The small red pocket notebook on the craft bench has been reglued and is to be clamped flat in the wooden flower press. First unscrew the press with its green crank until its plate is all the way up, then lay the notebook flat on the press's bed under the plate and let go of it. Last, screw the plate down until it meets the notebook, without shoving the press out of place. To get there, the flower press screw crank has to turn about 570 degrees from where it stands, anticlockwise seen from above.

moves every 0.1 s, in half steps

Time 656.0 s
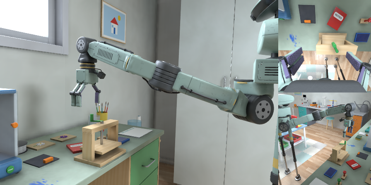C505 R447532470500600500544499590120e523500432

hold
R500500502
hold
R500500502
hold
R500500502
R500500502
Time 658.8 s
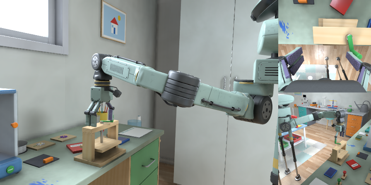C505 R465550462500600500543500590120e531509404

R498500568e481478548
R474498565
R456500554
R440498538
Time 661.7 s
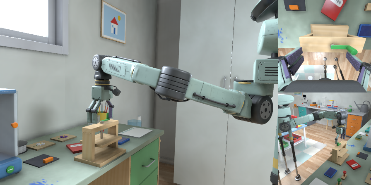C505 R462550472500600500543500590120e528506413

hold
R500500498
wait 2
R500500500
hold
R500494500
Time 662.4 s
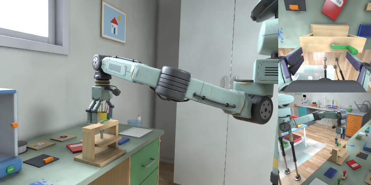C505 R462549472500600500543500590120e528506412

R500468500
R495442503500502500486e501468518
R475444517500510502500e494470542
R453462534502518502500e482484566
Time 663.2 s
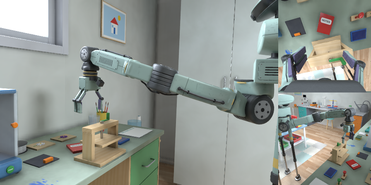C505 R444542485498600504567499574106e522503438

R445568543501528506500
R457586534501522504500
R464598527501518504500
R471598522499514504500
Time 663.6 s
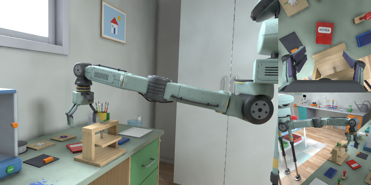C505 R435560492497600505578499563106e519512452

R479586517500512502500
R486576514500510502500
R491564507
R493556503
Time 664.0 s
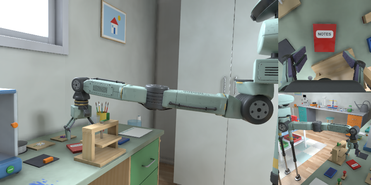C505 R433575494497600505581500558106e518521458

R498552502
R498548500
R498528498
hold
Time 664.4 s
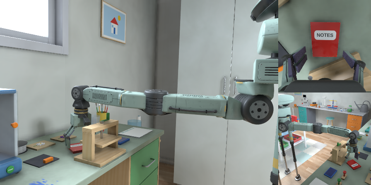C505 R432583495496600505581500558106e518526457

hold
hold
R500504502
R499510504502502500500
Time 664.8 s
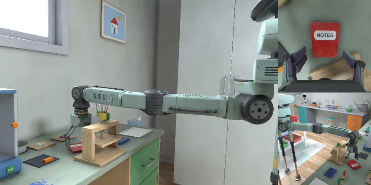C505 R432584495496600505581500558106e518526457

R501520504
R500524500
R500522500
R500514500e498500498
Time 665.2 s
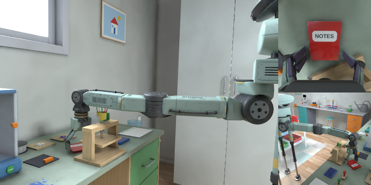C505 R432588495496600506582499557106e518528456

R500506500
hold
hold
R500500500500500500470
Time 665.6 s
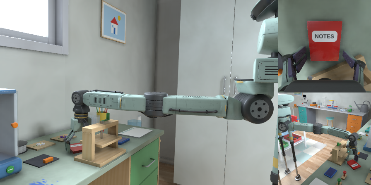C505 R432589495496600506582500557106e518528456

hold
hold
hold
hold
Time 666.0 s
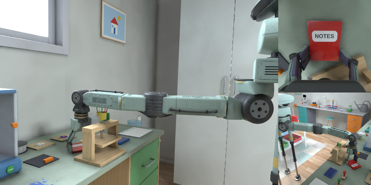C505 R432589495496600506582500557085e518528456

hold
hold
hold
R500496500
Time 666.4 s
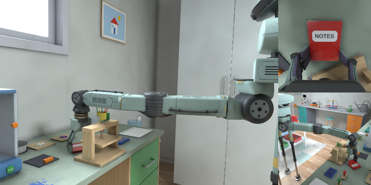C505 R432589495496600506582500557084e518528456

R500480502
R500458502
R500442500
R500440500
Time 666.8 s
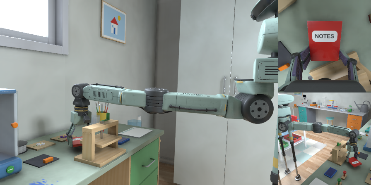C505 R432579495496600506582500557084e518524456

R500462500
hold
hold
hold
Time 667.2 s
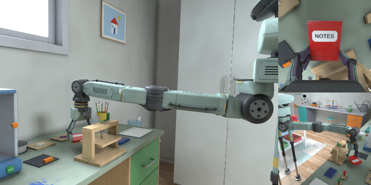C505 R432576495496600506582500557084e518522458

hold
hold
R501464490500496500500
R505428482500490500500
R507400477500488500500
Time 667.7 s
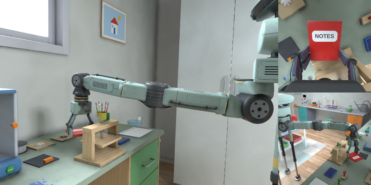C505 R433566493496600506579500561084e518518456

R510392475500486500500e510442487
R514394474500486500500
R520396471500484500500
R538408463500484498500
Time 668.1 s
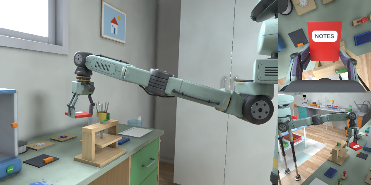C505 R437543487494600505571500570084e520506451

R557428456500484498500e513460395
R574450446500482498500e523468368
R589472446500484498500e531480369
R595490447500486498500e538492374
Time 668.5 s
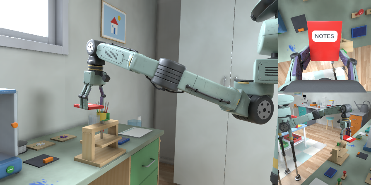C505 R454534476493600504562502578084e525499425

R596496449501486496500e542494391
R599500448503486496500e547496398
R599504446503486496500e552498403
R599510446501486496500e558502409
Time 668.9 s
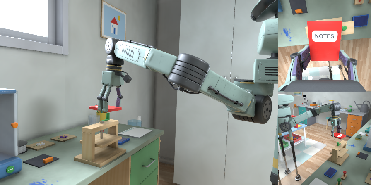C505 R475534465493600504554501584084e537498401

R596518451501484496500e556506421
R591538461500486498500e555514427
R579556471500488498500
R561582485
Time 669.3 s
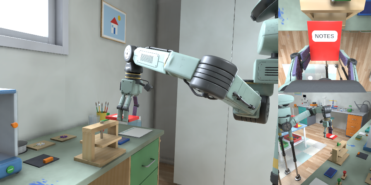C505 R493543457492600502545501589084e549501385

R540596500e515546468
R525608510e500548484
R514608514e493552491
R503606521e486548500
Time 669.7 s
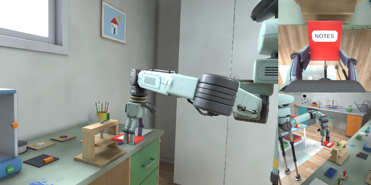C505 R498567459494600503545500589084e549511381

R493600523
R472576528
R457544530
R469518520
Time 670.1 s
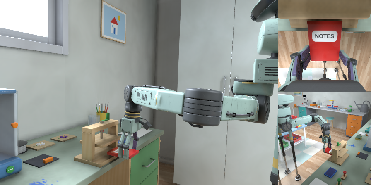C505 R492581465494600503545500589084e543519386

hold
hold
hold
R477500509
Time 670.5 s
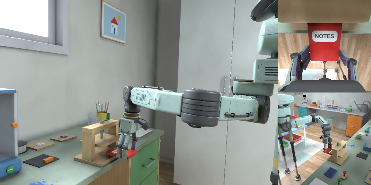C505 R491581466493600503545500589084e542520386

R455500518e476496529
R452504521
R461506517
R474510512
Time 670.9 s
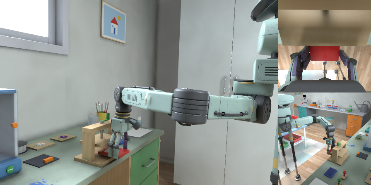C505 R481582469494600503545500589084e537520393

R483514508502498500514
R489510505
hold
hold
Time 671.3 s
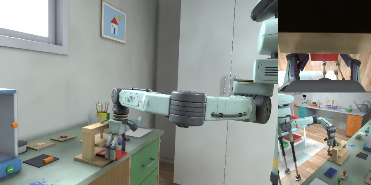C505 R480584470494600504544499590098e535522394

hold
hold
R505500497
R524498485
R544498476e527492466
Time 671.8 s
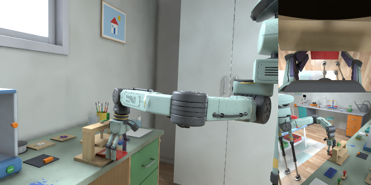C505 R482584469494600503544500590098e537522392

R555498472
R550498475500500500460
R529498484503494505460
R509498493507486509460
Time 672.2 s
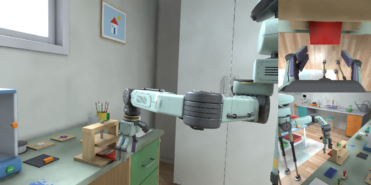C505 R491583464492600504542500591095e544521384

R498498498508484511460
R496500497508484511500
R496500499510484512500
R496500499510484512500
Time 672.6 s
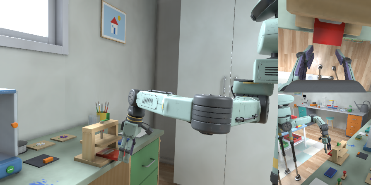C505 R491583464482598509531497595062e548523380

R485500506505490507500e503502496
R474500512e486494512
R467502516500500500500
R467502516
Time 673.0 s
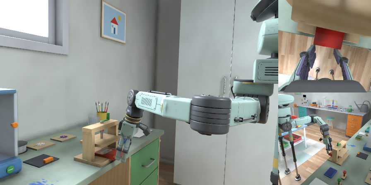C505 R486583466479597511527495596055e546523382

R465500517
R465500517
R469500516
R474498514
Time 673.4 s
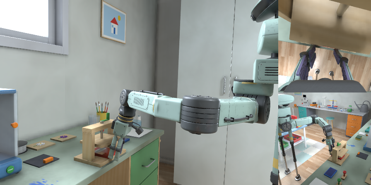C505 R479583469479597511527495596055e541524387

R485498508
hold
hold
R518490490e512486488
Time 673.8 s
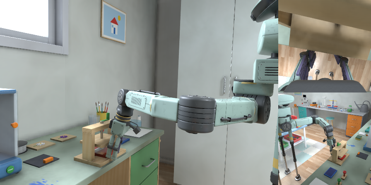C505 R477583470479597511527495596055e540524388

R531474482
R525446483499500496500
R513422492495500489500
R506410501492502487500e489444523
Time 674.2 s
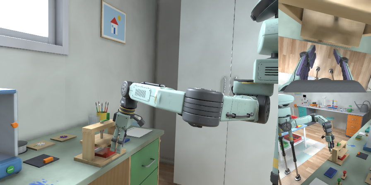C505 R482573467481598509527496596055e543518386

R501402504492502487500e486440530
R498402502494500487500e485444534
R494402501494500485500e484446538
R487406504492502485500e479448549
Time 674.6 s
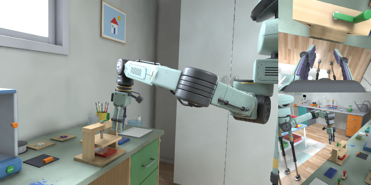C505 R481551467491600505527498596055e540506393

R478410513492502485500e473450563
R460426529494502489500
R444446540
R428472548498500498500
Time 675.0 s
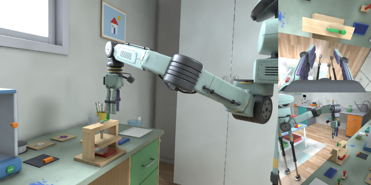C505 R473535473500600501528499596055e533498408

R424492550
R431502547498500502500e472498585
R446504537
R469502520
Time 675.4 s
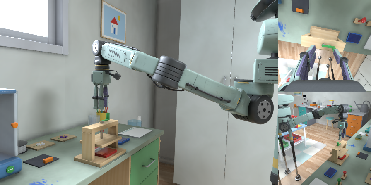C505 R459533482501600500528499596055e525497426

R487504506
hold
hold
hold
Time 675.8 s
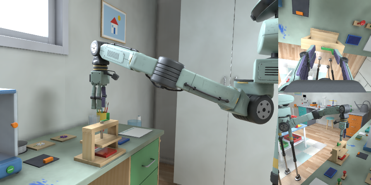C505 R458534483500600500528500596055e525498428

hold
R500524500
R502548502
R500558502
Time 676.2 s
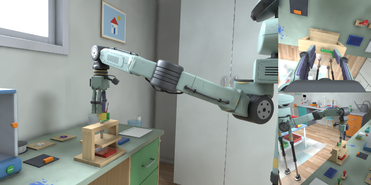C505 R458541483500600500528500596055e524500426

R502552500e498522484
R516532500e505508477
R533512497
R545500484
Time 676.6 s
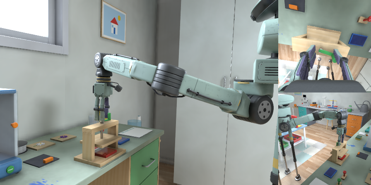C505 R463546483499600500528500596055e525503421

R547498470
R541500451
R529502438e530500436
R508504430e526500447
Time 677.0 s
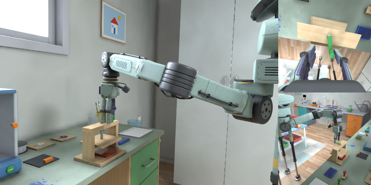C505 R470547471499600500528500596055e531503408

R488502432e519502464
R464500440e506506487
R446500454e492504511
R433500472
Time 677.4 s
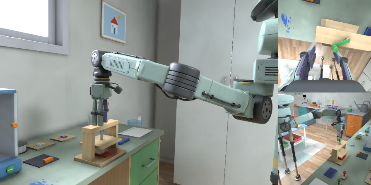C505 R462547460500600500528500596055e532504405

R428502496
R432500523
R439500544
R457502560
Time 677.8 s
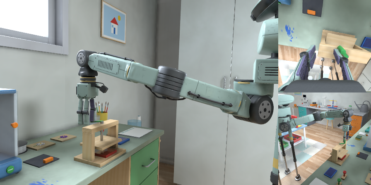C505 R448547465501600500528499596055e525505419

R476502569
R500500571e491492545
R521498568
R543496555
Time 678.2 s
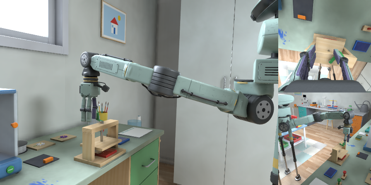C505 R449547479500600500528500596055e522505430

R557498539
R566500518
R571498496e519492440
R565498473e526490431
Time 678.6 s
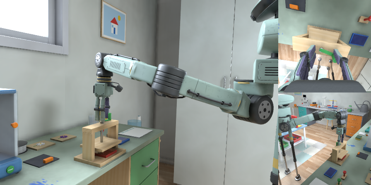C505 R464546482499600500528501596055e525504420

R553500453e528496429
R535500436e530500432
R516500430
R492502430
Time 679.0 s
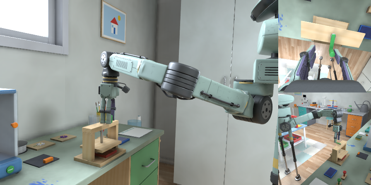C505 R470546468499600500528500596055e532503406

R473502435
R453502451
R438500467e486498526
R429500490
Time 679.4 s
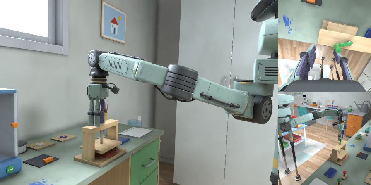C505 R459546459500600500528500596055e531505406

R429500514
R440502536
R452502552
R472498567
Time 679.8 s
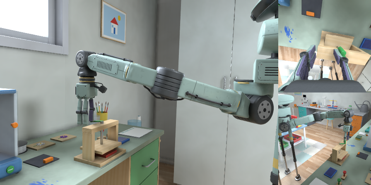C505 R447547467501600500528499596055e524506422

R491496576e490492557
R514496571
R534496561
R553500540
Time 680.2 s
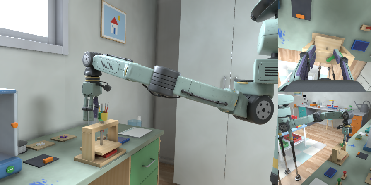C505 R451546481500600500528500596055e522505430

R566500522
R571500500e521492436
R571500482
R558500460
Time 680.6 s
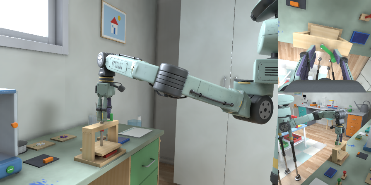C505 R466546480499600500528501596055e526504417

R540500445
R518502434
R496502429e523502455
R475502436e514500476
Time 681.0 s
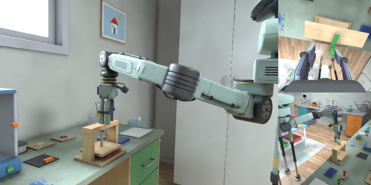C505 R469546466499600500528500596055e532504405

R459502450e503502496
R452502467
R450500481
R458498496
